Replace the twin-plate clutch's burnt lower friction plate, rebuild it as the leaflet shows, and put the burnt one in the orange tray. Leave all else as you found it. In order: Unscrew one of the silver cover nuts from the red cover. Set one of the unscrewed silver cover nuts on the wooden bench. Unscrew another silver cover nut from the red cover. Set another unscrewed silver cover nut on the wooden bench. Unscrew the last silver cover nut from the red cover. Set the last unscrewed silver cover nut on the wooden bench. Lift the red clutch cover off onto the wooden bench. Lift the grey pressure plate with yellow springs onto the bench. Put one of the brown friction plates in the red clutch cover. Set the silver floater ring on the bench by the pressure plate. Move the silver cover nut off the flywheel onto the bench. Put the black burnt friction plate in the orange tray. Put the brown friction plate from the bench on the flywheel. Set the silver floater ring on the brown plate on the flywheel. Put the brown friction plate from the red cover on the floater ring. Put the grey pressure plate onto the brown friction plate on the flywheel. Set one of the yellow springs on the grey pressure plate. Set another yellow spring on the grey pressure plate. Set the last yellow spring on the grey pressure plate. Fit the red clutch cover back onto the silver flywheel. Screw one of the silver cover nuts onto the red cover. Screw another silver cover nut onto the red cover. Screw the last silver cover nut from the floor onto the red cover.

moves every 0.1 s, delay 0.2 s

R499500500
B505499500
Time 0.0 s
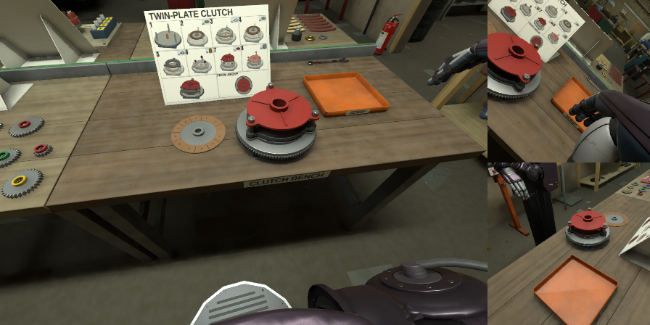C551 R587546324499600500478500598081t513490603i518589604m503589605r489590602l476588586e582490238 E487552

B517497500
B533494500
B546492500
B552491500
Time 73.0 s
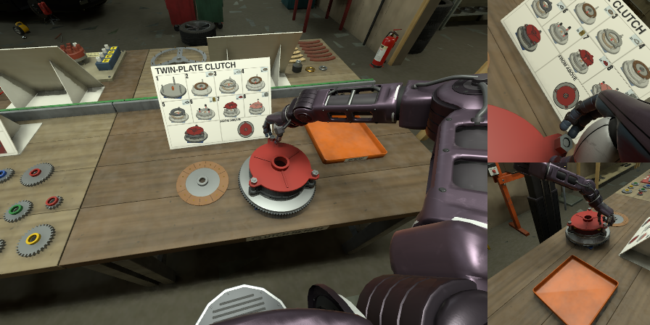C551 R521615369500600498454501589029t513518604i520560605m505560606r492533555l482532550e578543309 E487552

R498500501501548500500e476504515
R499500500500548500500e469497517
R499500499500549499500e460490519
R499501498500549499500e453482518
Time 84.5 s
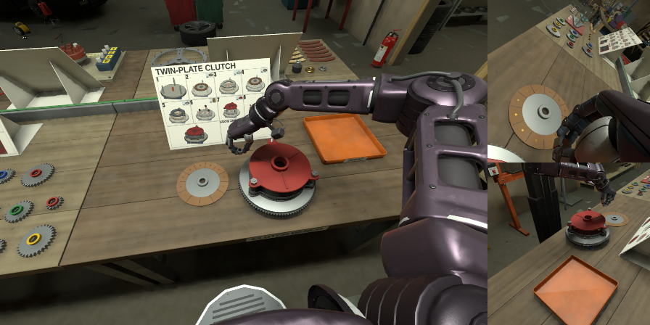C551 R490607344501600499400501506010t512528604i520550605m505551605r492536547l482535542e568543315 E487552

R460512468e468493511
R460512468
R462513470
R465518471
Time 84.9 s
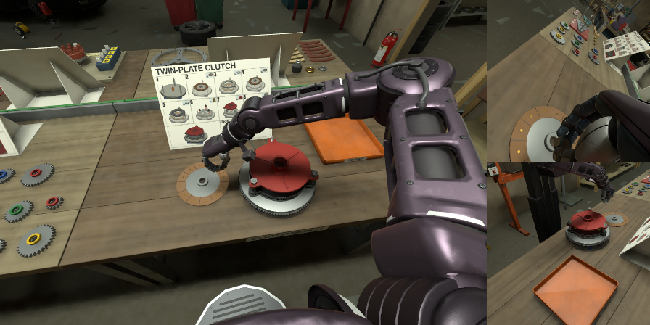C551 R474612332501600499400501506010t512528604i520550605m505551605r492536547l482535542e555541320 E487552

R469527473
R476536478t501513496i499496499m500491496
R482542483
R487546486
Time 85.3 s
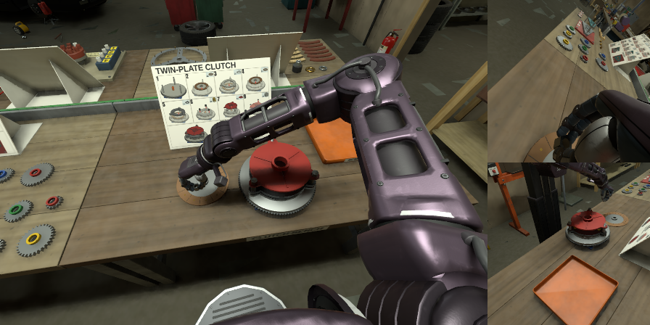C551 R461621321501600499400501506010t512528604i520549605m505551605r492536547l482535542e542548323 E487552

R489544488
R493530492
R496512496
hold
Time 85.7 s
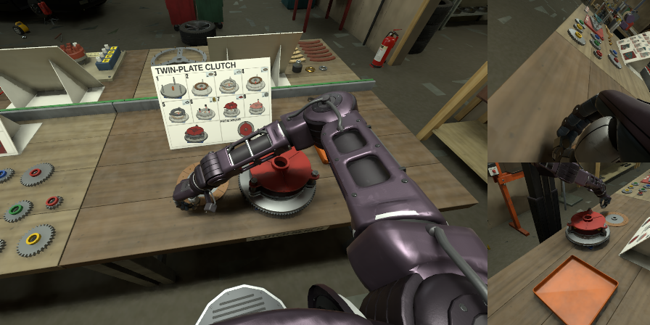C551 R456637316500600498400501506010t513528604i520550605m506551605r492536547l482535542e537561322 E487552

hold
hold
hold
R500500500
hold
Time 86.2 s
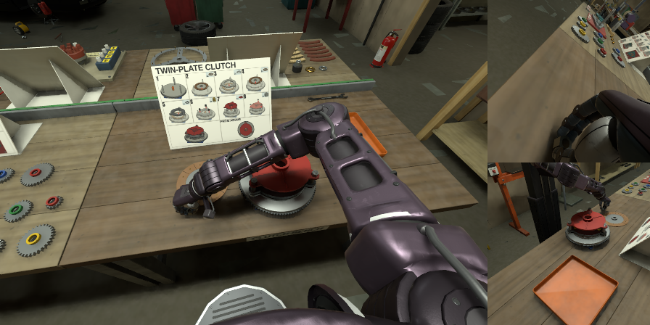C551 R455640316500600499400500506010t513528604i520550605m506551605r492536547l482535542e536564322 E487552

R500500500
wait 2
R499502499
R499504499
R499506499
R499506499
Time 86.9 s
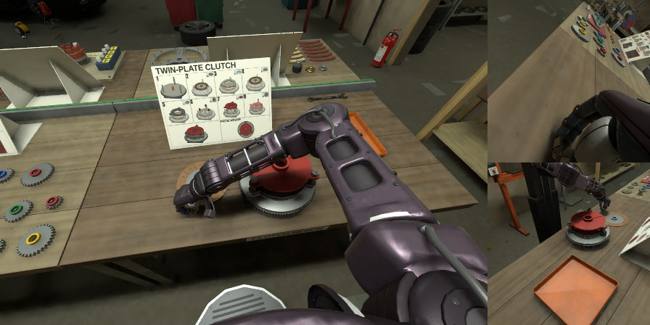C551 R455641316500600499400500506010t513528604i520550605m506551605r492536547l482535542e536565322 E487552

R500505499
R500505499
hold
hold
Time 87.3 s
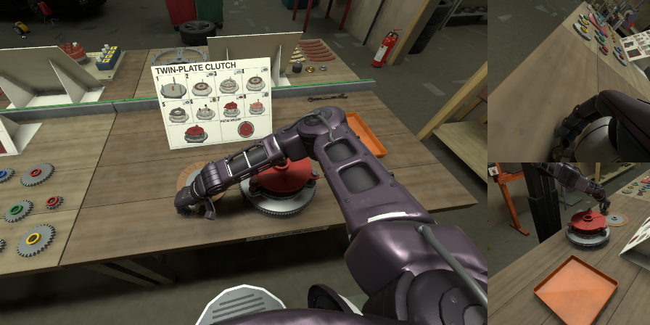C551 R455643316500600499400500506010t513528604i520550605m506551605r492536547l482535542e536566321 E487552

hold
Rt501507498i500498500m499495498
Rt501500500i500499500m500499500
Rt500498500i500502500m500502500
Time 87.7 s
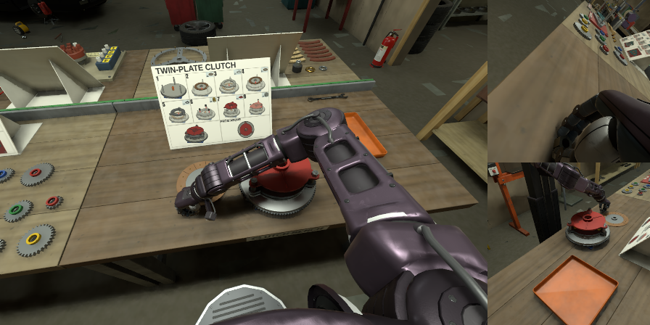C551 R455644316500600499400500506011t513527604i520550605m506551605r492536547l482535542e536567321 E487552

Rt499496500i500504500m501504500
Rt499493500i500510500m500509500r500500501l500500501
Rt499493500r500498505l500499502
Rt500496500r500499504l500498505
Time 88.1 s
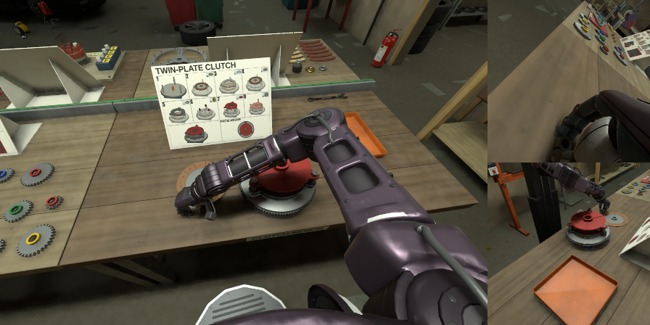C551 R455644316500600499400500506017t513524604i520553605m506554605r492536547l482535542e536567321 E487552

Rm499501500r500499506l500499503
Rr500499504l500500502
Rr500499504l501500501
Rr500500502
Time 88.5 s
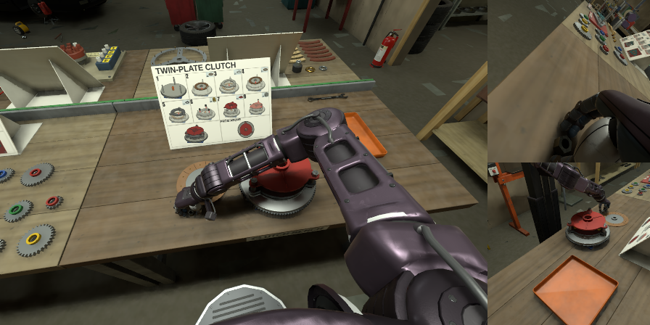C551 R455644316500600499400500506029t512519604i520560605m505560606r492534553l482533547e536567321 E487552

Rr500500501l500500501
Rl500500501
Rl500500501
Rl500500501
R500499499l500500501
R500494499l500500501
R500488499l500500501
R499485499
